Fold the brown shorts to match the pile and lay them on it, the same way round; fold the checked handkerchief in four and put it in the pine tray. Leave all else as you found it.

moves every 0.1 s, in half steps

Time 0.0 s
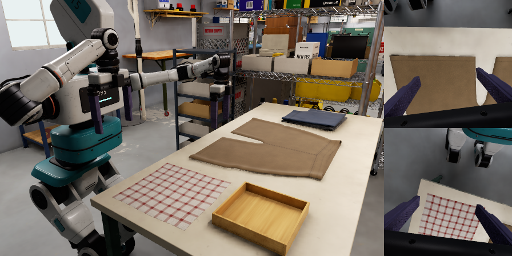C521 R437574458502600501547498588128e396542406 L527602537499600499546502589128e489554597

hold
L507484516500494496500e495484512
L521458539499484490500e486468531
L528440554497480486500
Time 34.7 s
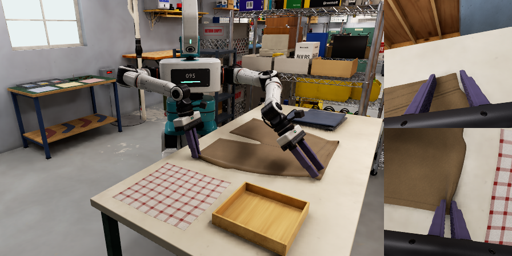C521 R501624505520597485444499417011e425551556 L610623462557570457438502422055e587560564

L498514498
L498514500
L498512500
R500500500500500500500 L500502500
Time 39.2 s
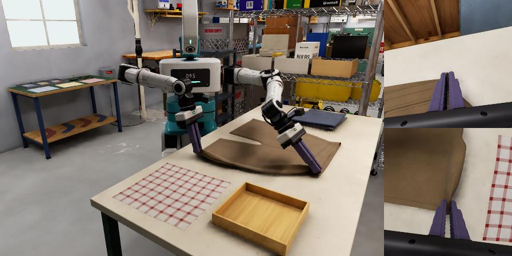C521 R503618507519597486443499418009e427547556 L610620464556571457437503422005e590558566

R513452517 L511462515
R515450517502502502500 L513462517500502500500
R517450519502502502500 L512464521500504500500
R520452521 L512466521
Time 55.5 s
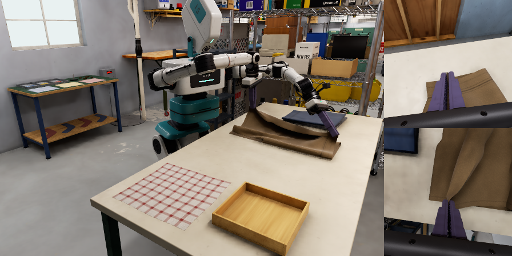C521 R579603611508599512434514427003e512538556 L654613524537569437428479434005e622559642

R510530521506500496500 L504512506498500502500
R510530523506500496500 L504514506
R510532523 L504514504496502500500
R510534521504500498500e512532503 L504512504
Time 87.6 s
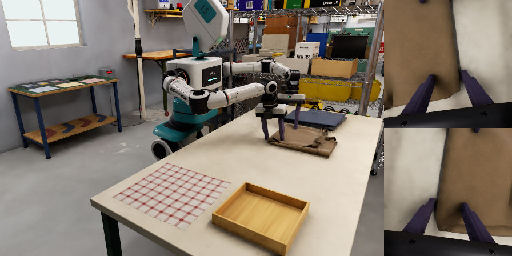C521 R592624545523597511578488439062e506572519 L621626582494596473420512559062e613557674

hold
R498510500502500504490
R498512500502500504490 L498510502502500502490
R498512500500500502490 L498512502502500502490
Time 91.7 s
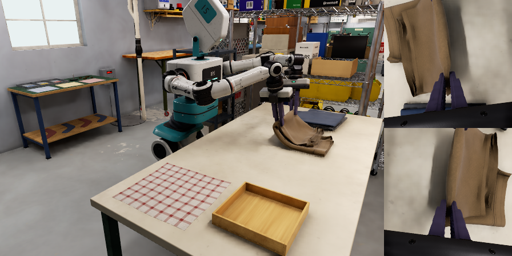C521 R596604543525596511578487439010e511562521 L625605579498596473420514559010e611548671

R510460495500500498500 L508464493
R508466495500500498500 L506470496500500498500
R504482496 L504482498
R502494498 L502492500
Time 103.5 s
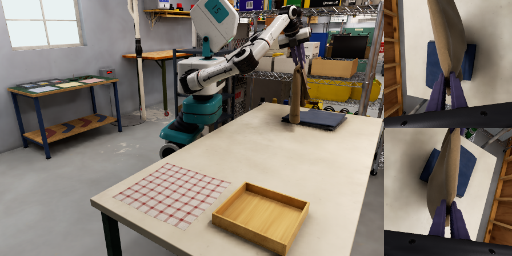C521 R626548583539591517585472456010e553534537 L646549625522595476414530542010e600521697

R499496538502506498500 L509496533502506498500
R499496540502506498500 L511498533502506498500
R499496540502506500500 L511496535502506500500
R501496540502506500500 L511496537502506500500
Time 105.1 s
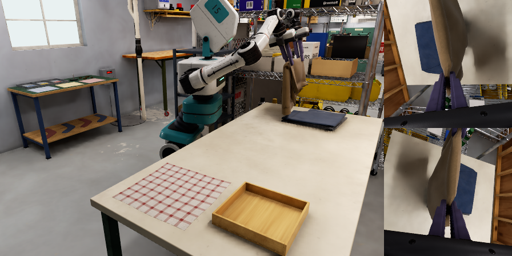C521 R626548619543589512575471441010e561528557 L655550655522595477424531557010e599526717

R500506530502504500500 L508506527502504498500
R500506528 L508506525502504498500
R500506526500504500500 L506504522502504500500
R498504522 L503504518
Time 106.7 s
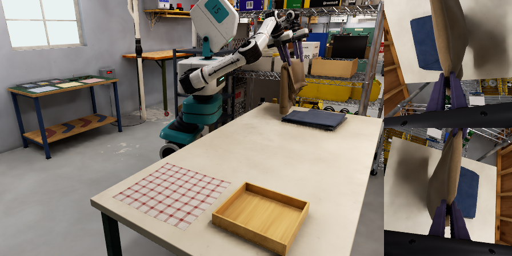C521 R626550626544589511574472438010e562527563 L657551661522595478426531560010e599528721

hold
hold
hold
hold
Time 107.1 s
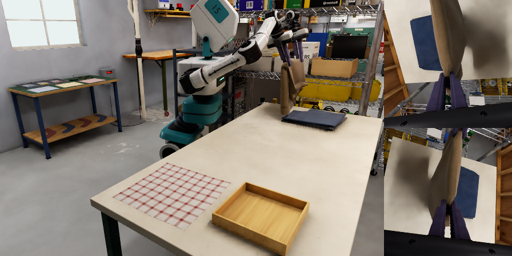C521 R626550626544589511574472438010e562527563 L657551661522595478426531560010e599528721

hold
hold
hold
hold
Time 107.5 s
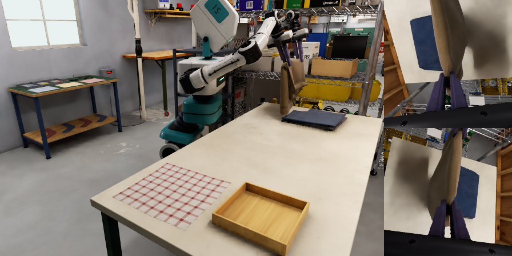C521 R626550626544589511574472438010e562527563 L657551661522595478426531560010e599528721

hold
hold
R496508502 L498508502500502498500
R494516504 L494518506
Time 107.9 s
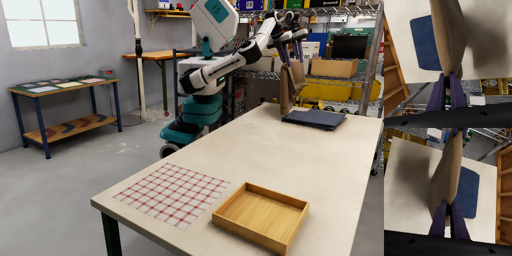C521 R625551626544589511573472438010e562527563 L656553662522595478427531560010e599528721

R494522506 L494522506
R496522504 L496522504
R498524502 L498524502
R498524500 L498528502e495510518
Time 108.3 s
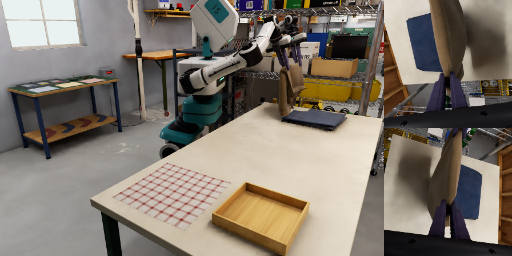C521 R625557627544589511573472438010e563530561 L656558662522595478427531560010e599532725

R500526498 L502530500
R504528494 L508528497
R509530491 L512530493
R513530489 L513530491
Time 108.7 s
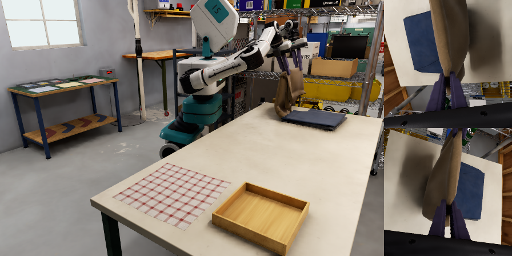C521 R626563626544589512574472438010e564533558 L657565661522595478427531560010e599534727

R515530489 L515528489498500498500
R517528487 L517528487
R521528484 L519528487
R523526482500502498500 L523526484500500498500
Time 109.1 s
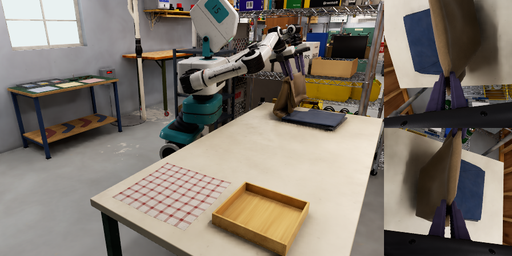C521 R630570623544589511573472438010e565537556 L661571658522595477427532560010e601537726

R525526482498502498500 L525526482
R525524482498500498500 L527528480
R527526480498500496500 L529528480498500496500
R528528478 L529526480
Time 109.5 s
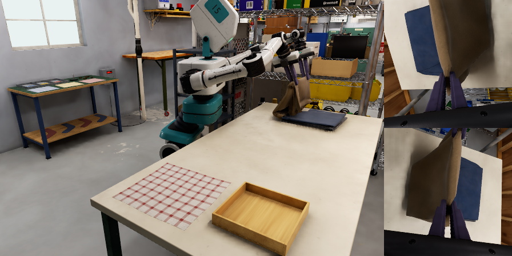C521 R636576619546588510573469438010e565541555 L667577654524594476427534560010e603539722

R530528476498500496500 L531526480496500494500
R532528474498500494500 L532526478496500494500
R534530473496500494500 L534528475496500494500
R534528473496500494500 L536528473498498494500
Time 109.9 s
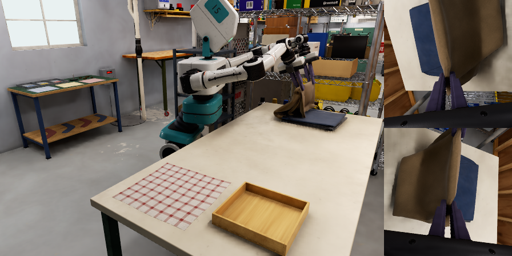C521 R644582613548587508572466439010e566545553 L674583649527593473428538559010e605542718

R534528475496500494500 L536528475497498492500
R534528475498500494500 L534528475495500492500
R532526478498500494500 L532528478495500492500
R530526478498500494500 L530526478495498490500
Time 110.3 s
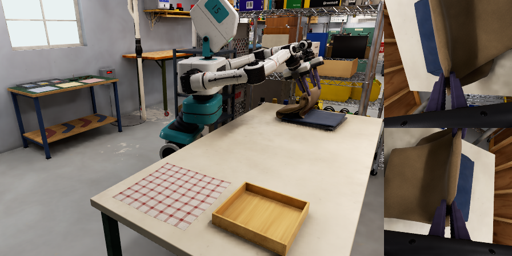C521 R651588608552585506571462440010e566548552 L682590644531590471430543557010e608545714

R528526478495500492500 L528526476495498490500
R528526478495500492500 L528528476497500490500
R527526480498500494500 L528528478497500490500
R527526480498500494500 L527526480495498490500
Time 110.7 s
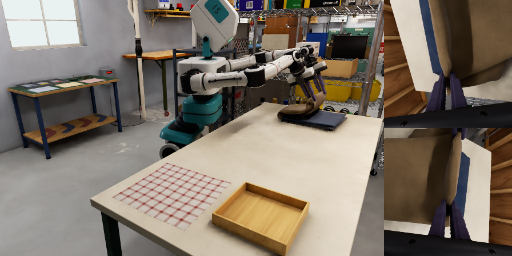C521 R657594603555583504569457441010e567552551 L688596639538587469433549556010e609549711

R527526480498500494500 L525526480495498492500
R525524482498498494500 L525524482495500492500
R523522484 L523524482497500492500
R521520484498500496500 L521520484498500494500
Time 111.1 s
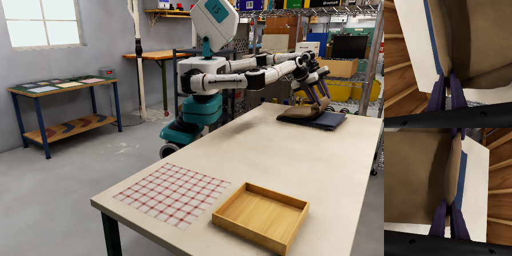C521 R662600599558582503568454443010e567555551 L693601634542584467435554554010e610552709

R521520486498500494500 L521520486496498494500
R521518486 L519518487496498494500
R519516487500500496500 L517518489498500494500
R515514487500500496500 L517516489498500494500
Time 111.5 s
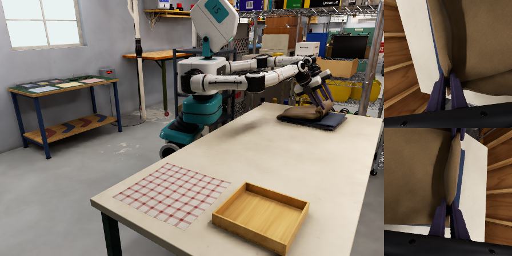C521 R667604597560580502567451443010e567558551 L697605632545582465437557552010e611555706

R513514487498500496500 L515514491498500494500
R511512489498500496500 L513512491498500496500
R508508493 L510508495
hold
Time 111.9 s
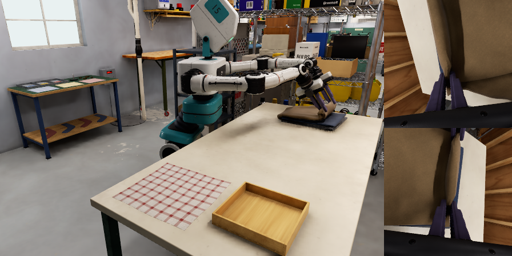C521 R669606595562579501566449444010e567560551 L700607630547581464438559552010e611557704

L500498500500498498500
hold
R500500500
L502500500
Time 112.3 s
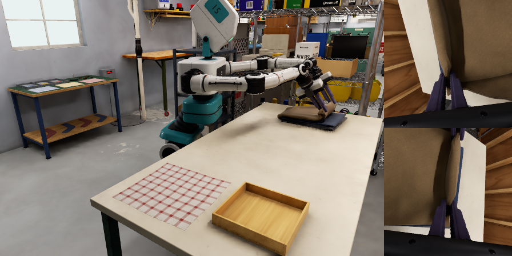C521 R669606595562579501566449444010e567560551 L700607630548580464438559551010e611557704

R506504498 L508504497
R510510493500500498500 L512508495500500498500
R513514491500500496500 L514510495
R515512491 L516512493498500496500
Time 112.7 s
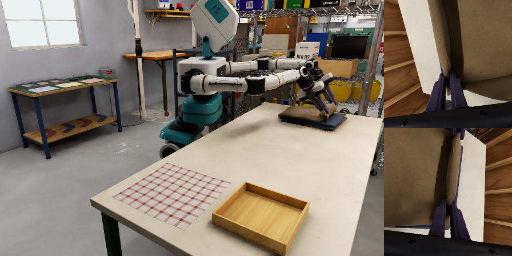C521 R671608593563578501565448444010e567561551 L702609629548580464438560551010e612558702

R515512491498498496500 L517512493498498496500
R515512491498498496500 L517512493500498496500
R513512489500500496500 L515508491500498496500
R511510489500500496500 L513508491500498496500
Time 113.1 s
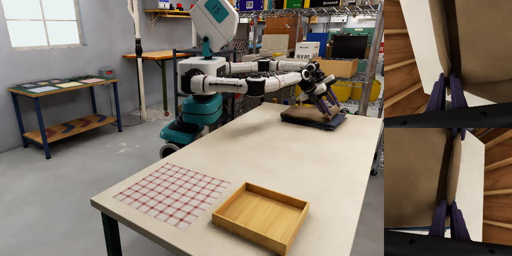C521 R674611592565576501564447445010e568563552 L705611627550579464439562550010e612559699

R511508491 L512508493
R509506491500500498500 L512506493500498496500
R506504494 L510504495
R506504494500500498500 L508504497
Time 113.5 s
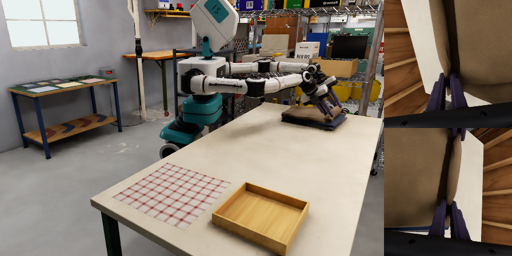C521 R675612590566575502564446445010e568564552 L707612626552578464440563549010e612560696

hold
L502502500
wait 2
R502498498500500500540 L502500498502500500540
R502494496500498500540 L502498496502500498540
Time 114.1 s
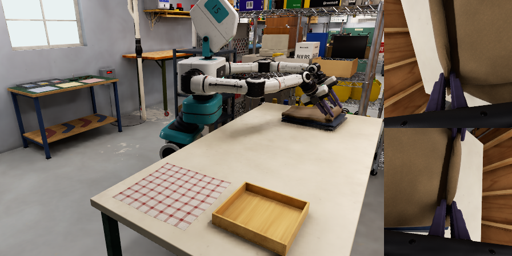C521 R676612590566575502564445446010e568564552 L707612626552578464440563549010e612560695

R504492496500498500540 L504496496502500498540
R506490498500500500540 L504494496500498498540
R508488497500500498523 L508490493500498498540
R510488495 L510490493500500498533
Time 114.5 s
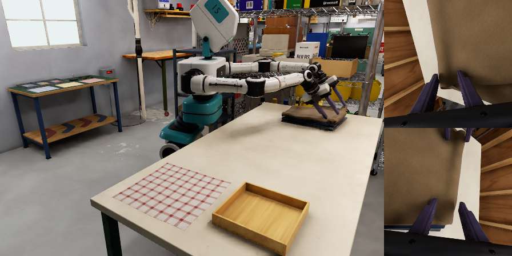C521 R677610589566575502564445446050e568563552 L708611625553577465440563549050e612560694

R512484493 L509486491
R510480495498500498500 L507482491498500498500
R504476498 L504476496
R498472504500500500500 L498470500500500502500
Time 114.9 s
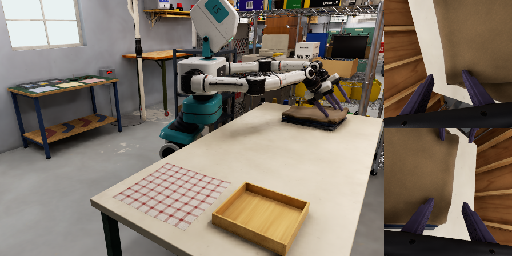C521 R679606587567574501563444446065e568561553 L710607623554577465441564549065e612558691

R491466509502500502500 L490466507
R487466509 L487466509502500502500
R490480505 L491478509
hold
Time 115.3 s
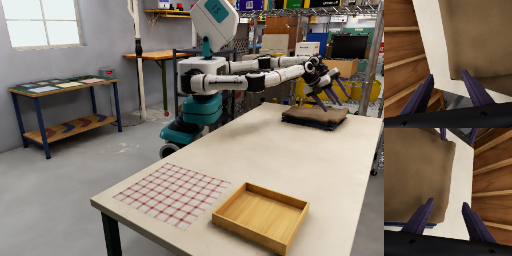C521 R677599589567575502564445446065e568558552 L708600625553578466440563550065e612555693

R500500500
R500500500
R498496500 L498496500
R486486501502500504500 L486486505500500504500
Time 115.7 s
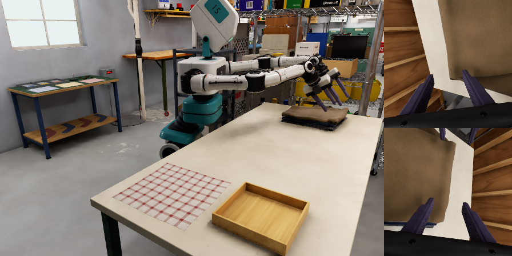C521 R677599589566575502564445446065e568558552 L707600625553578466440563550065e612555693

R472470504502500506500 L475472510501502508500
R462460507502498506500 L463460513501502510500
R454458507502498506500 L455458515503502510500e494466529
R444456506505500508500 L449456518503502512500
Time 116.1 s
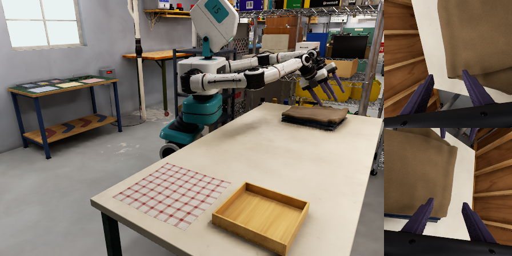C521 R669591590563577504566449445065e565554548 L700593627547581466437558551065e611549698

R436454509505500510500 L443456520503502514500
R432454509505498510500 L435454519503502516500
R430454509505498510500 L427454520503502518500
R424456508505500512500 L423456520503502518500
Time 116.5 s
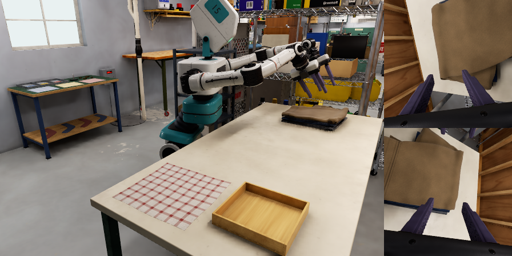C521 R654581592558581507569455444065e561548541 L686583632538586467432550553065e609543705

R418456506505500512500 L419458520503502516500
R412460503505498512500 L417460520503502516500
R408462501505500512500 L413464519503502516500
R406468499505500512500 L411468517503502514500
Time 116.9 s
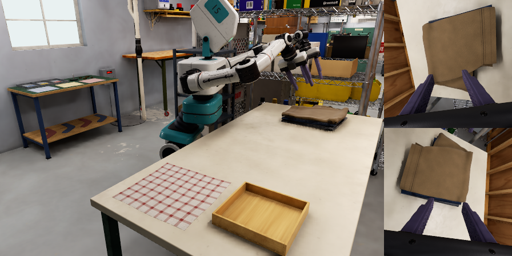C521 R638573593553584510572461443065e555543534 L670575636529590468428543554065e606538713

R406470501505500512500 L411470515505502514500
R408474499505500512500 L413474515505502514500
R413478496503500512500 L417478514503502514500
R419484494503500512500 L421480512503502512500e486486523
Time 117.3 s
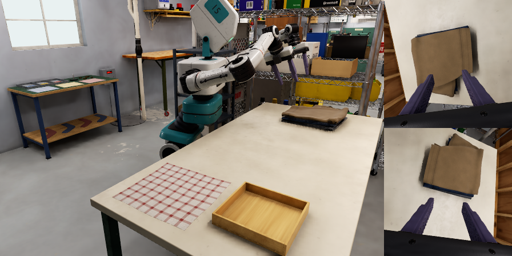C521 R616566592546588513575469441065e548540528 L649568639520594471425534557065e603535719

R425486496505500510500 L423484510503502512500e485484519
R431488495505500508500 L429488509503500510500
R440490497503500508500 L440492508503500508500
R464494497 L464496507
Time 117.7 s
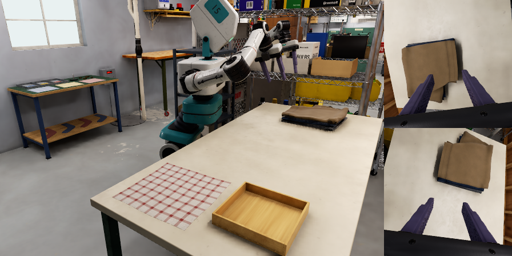C521 R601563591542590515576475440065e542539523 L634565642514595472423528558065e600533723

R488498499
hold
L500500498
B500500499
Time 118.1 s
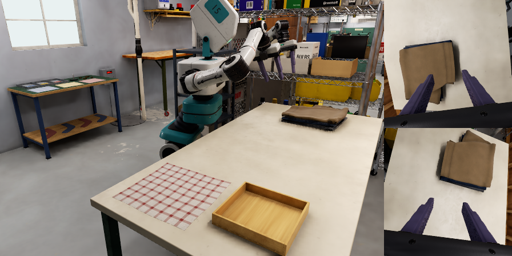C521 R599563591541590515577476440065e542539523 L632565642513595473423527558065e600533724

B499500491
B497500478
R500500498 L500500498 B494500462
B492500448
